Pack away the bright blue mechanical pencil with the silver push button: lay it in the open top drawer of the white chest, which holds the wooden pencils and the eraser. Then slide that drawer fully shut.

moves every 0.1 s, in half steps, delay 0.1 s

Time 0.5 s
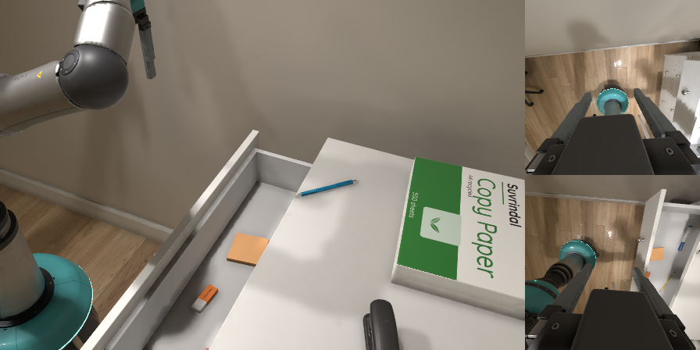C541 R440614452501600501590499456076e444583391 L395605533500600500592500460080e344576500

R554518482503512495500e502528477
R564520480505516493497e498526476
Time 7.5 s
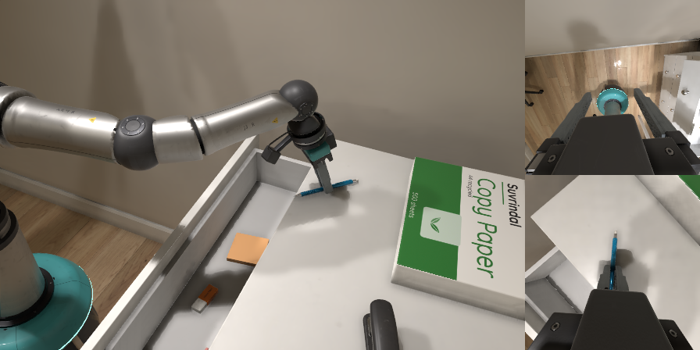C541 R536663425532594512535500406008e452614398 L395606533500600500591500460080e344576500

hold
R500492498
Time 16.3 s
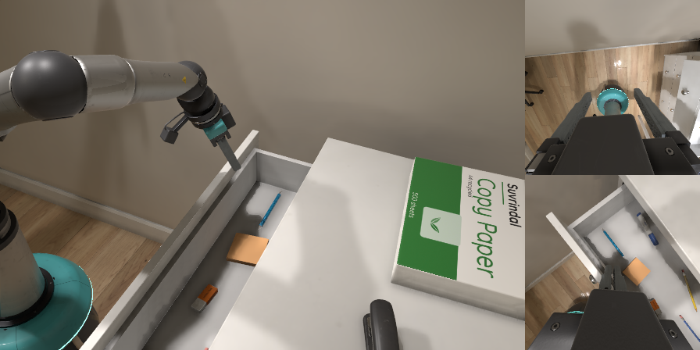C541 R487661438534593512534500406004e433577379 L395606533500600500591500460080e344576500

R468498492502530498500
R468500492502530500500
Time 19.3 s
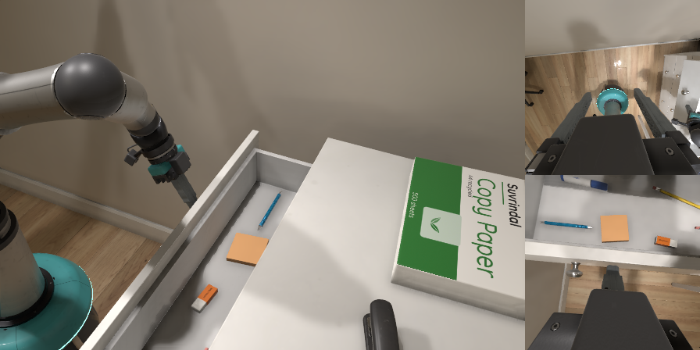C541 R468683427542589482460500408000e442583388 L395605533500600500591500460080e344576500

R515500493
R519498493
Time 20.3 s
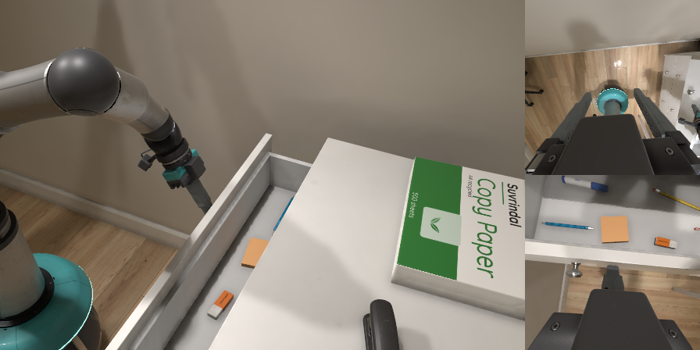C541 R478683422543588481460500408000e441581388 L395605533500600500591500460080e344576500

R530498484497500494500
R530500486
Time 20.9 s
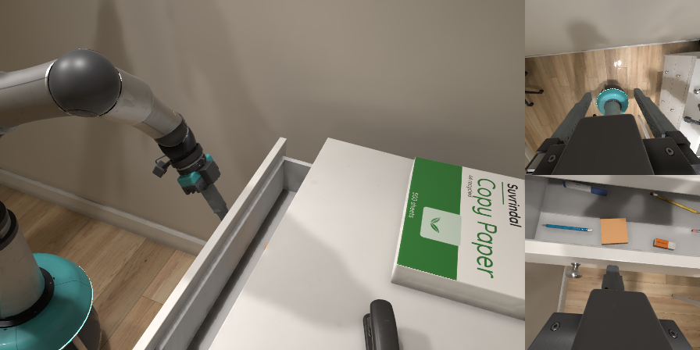C541 R486683419547586480460500408000e441582388 L395605533500600500591500460080e344576500

R530500488499500496500
R530502488
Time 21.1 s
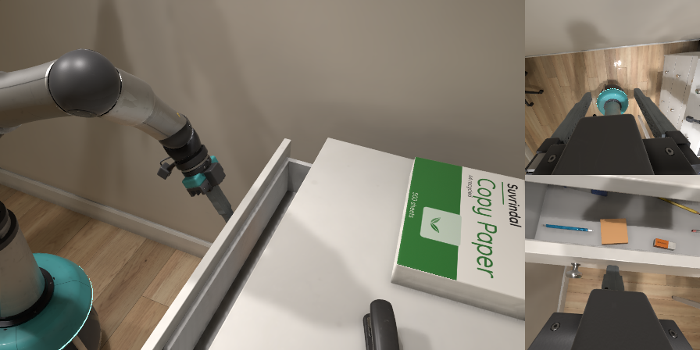C541 R489683417547586480460500408000e442582388 L395605533500600500591500460080e344576500

R528502489497500496500
R528500489497500496500
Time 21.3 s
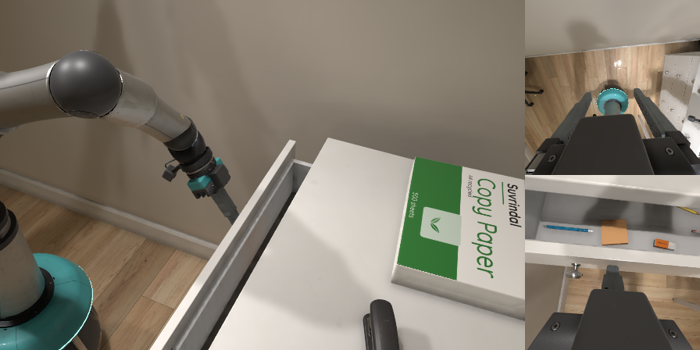C541 R491683416548585479460500408000e442582388 L395605533500600500591500460080e344576500

R530500488
R532500488499500496500e503500508
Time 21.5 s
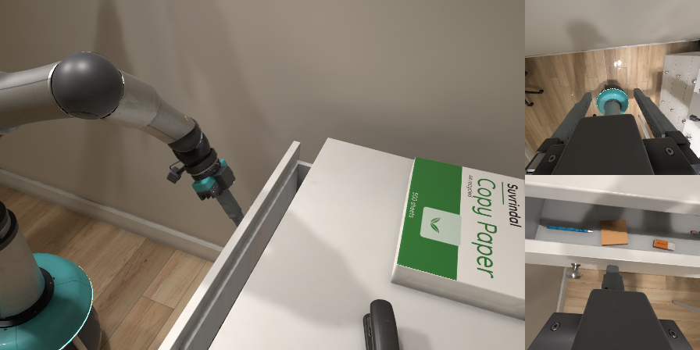C541 R495683415549585479460500408000e442583388 L395605533500600500591500460080e344576500

R530498486
R528498489499500496500
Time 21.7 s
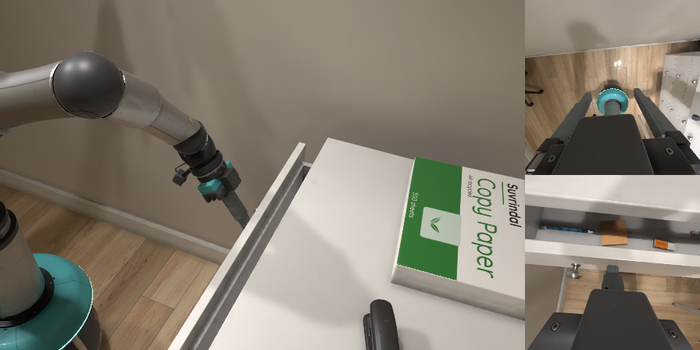C541 R497683414550584478460500408000e442583388 L395606533500600500591500460080e344576500

R528498489497500496500
R530500488497500496500
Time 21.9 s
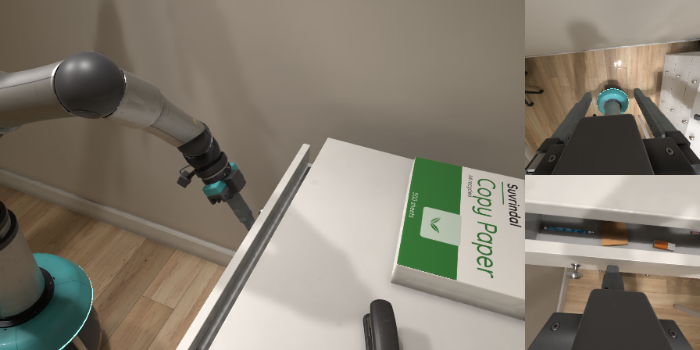C541 R500683413550584478460500409000e443583389 L395605533500600500591500460080e344576500

R530500488499500496500
R528500489499500496500
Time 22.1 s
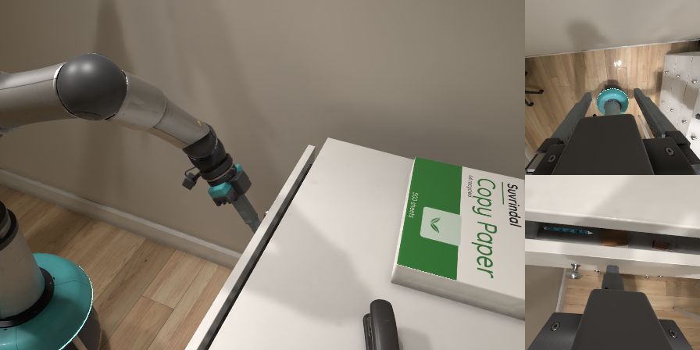C541 R504683411551583477460500409000e443584389 L395605533500600500591500460080e344576500

R525500491
R523502494
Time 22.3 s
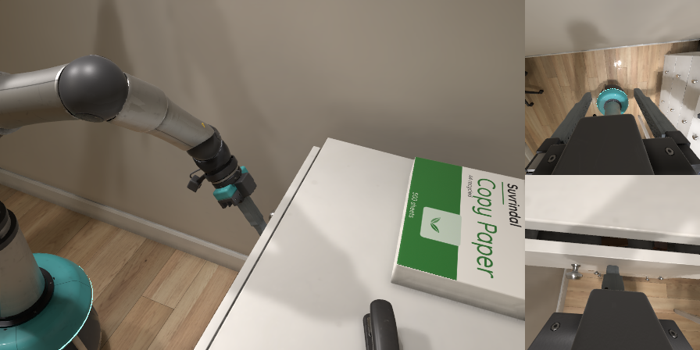C541 R506683410552582477459500409000e444585389 L395605533500600500591500460080e344576500

R521502494500498498500
R519502493
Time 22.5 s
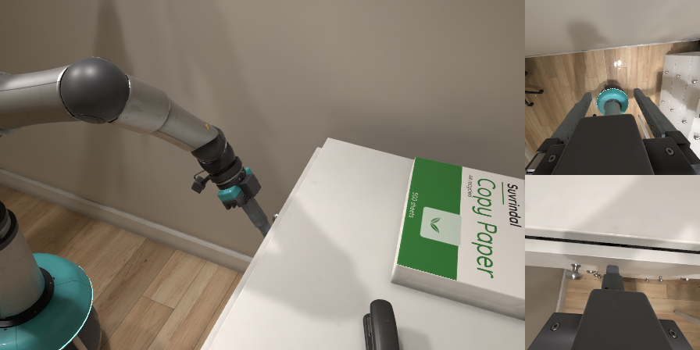C541 R508683409552582477460500408000e444586389 L395605533500600500591500460080e344576500

R517502491
R515500491
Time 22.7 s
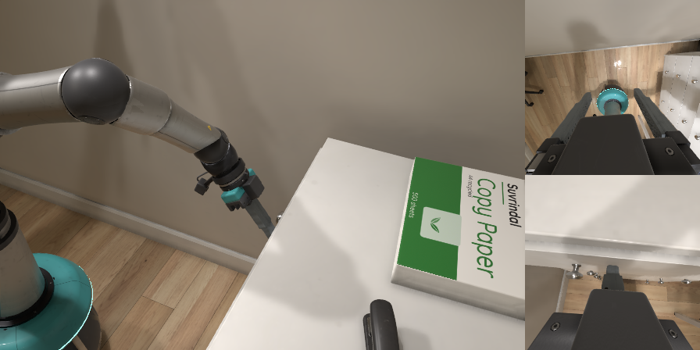C541 R510683409553582477460500408000e444586389 L395605533500600500591500460080e344576500

R513500492
R511500492
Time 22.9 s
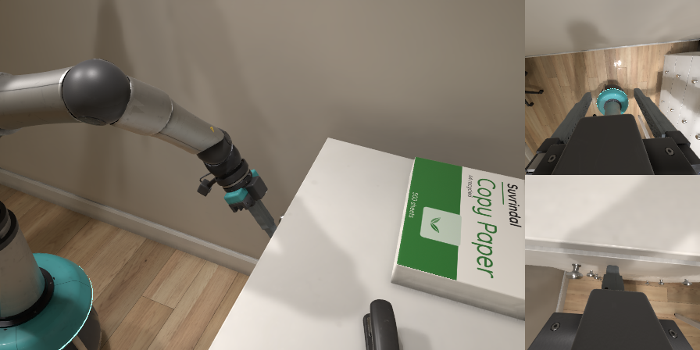C541 R511683408553582478460500408000e444586389 L395606533500600500591500460080e344576500

hold
R502502498
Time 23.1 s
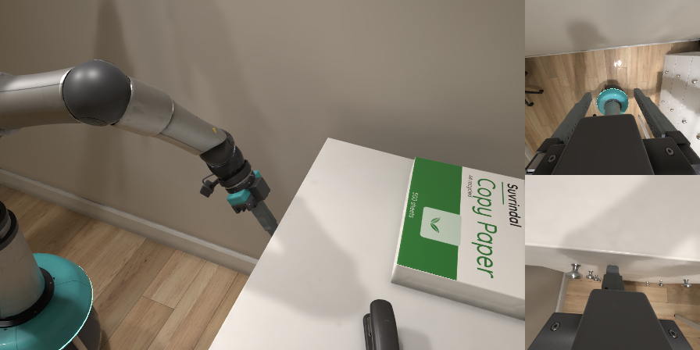C541 R512683407553582477460500408000e444587389 L395605533500600500591500460080e344576500

hold
hold
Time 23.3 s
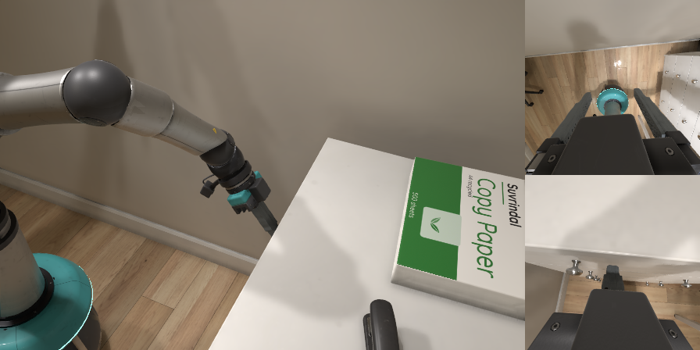C541 R512683407553582477460500408000e444587389 L395606533500600500591500460080e344576500

hold
hold
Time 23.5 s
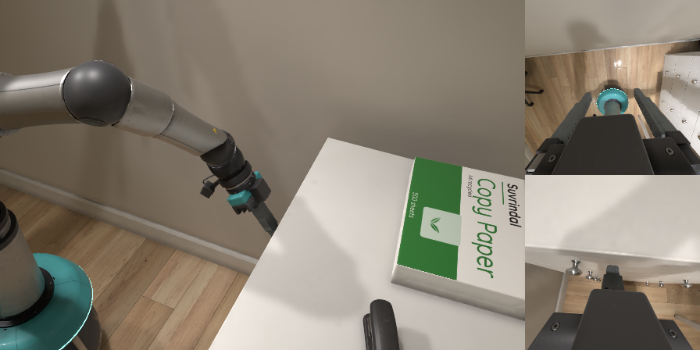C541 R512683407553582477460500408000e444587389 L395606533500600500591500460080e344576500

hold
hold
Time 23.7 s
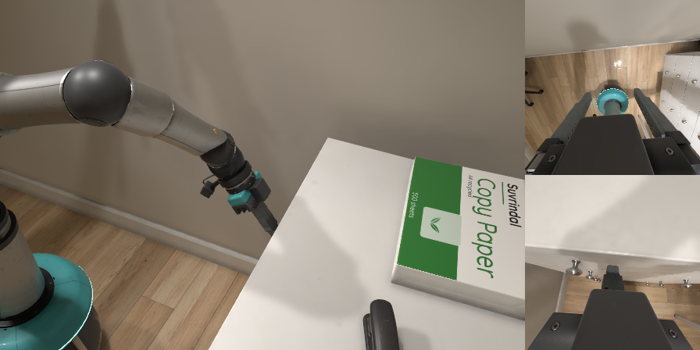C541 R512683407553582477460500408000e444587389 L395606533500600500591500460080e344576500

R494496503
R487490506
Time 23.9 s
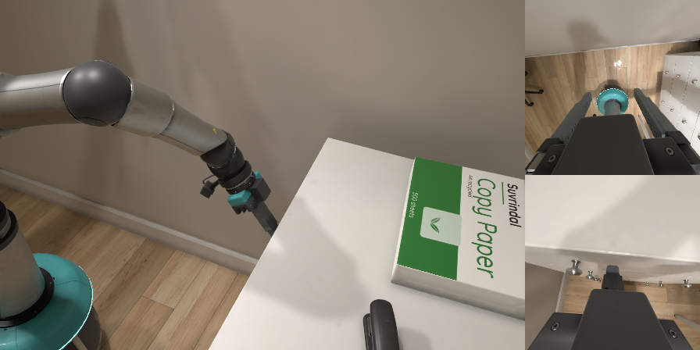C541 R512683407553582477460500408000e444586389 L395606533500600500591500460080e344576500

R479484510
R472482513500500500514
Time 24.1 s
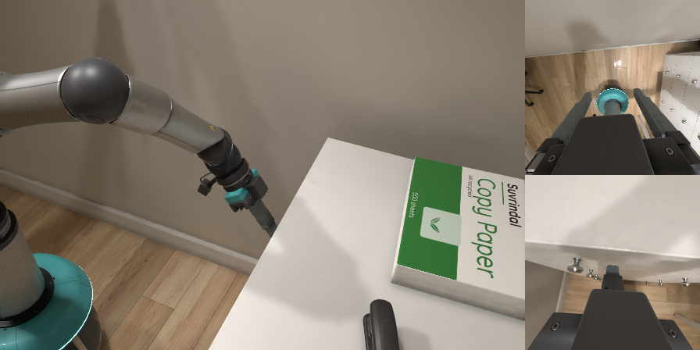C541 R510681408553582477460500408000e443585389 L395606533500600500591500460080e344576500

R468478516500500502508
R467474518500500502520
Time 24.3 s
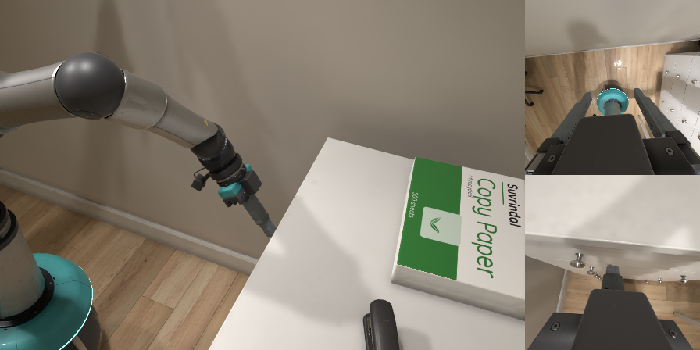C541 R506679410552582477460500408006e442582389 L395606533500600500591500460080e344576500

R465470519
R464466517501502504523
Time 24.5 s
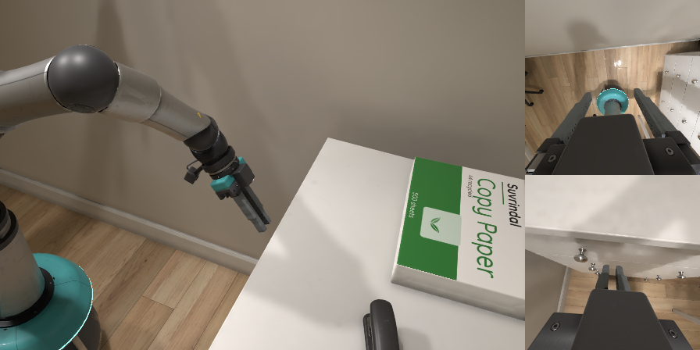C541 R502676412552582478460500408020e440579388 L395606533500600500591500460080e344576500

R465464519503502506500
R467466520503500504521
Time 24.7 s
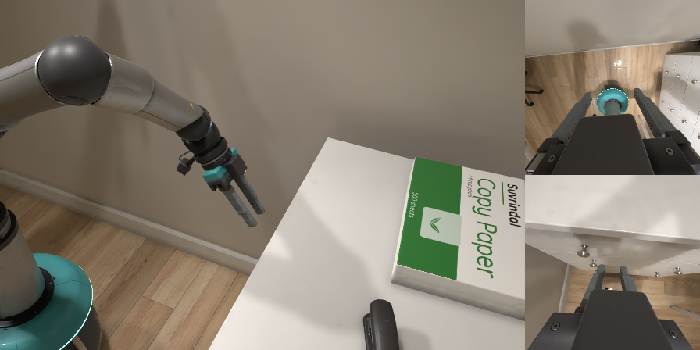C541 R498672414550584478459500409035e438576388 L395606533500600500591500460080e344576500

R467468518501500504500
R465468519501500506520
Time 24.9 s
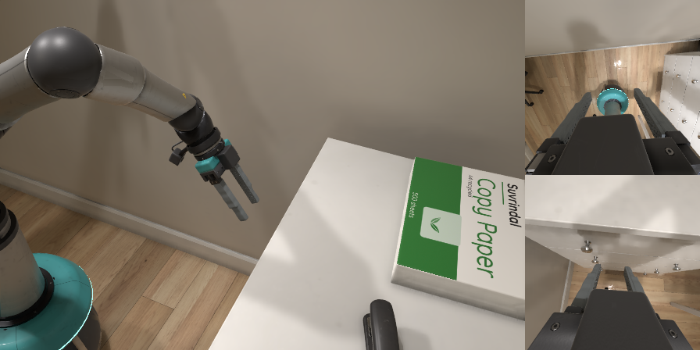C541 R494668416549584478460500408049e436573387 L395606533500600500591500460080e344576500

R465468521
R467468522503500504517
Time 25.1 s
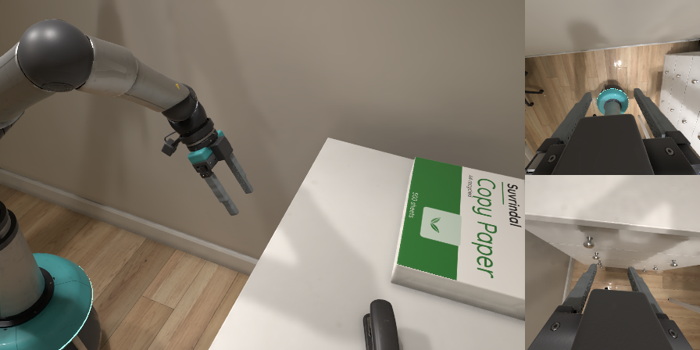C541 R491664418548585479460500408064e434571387 L395606533500600500591500460080e344576500

R471472521503500504500
R475474517501500504508e487480504
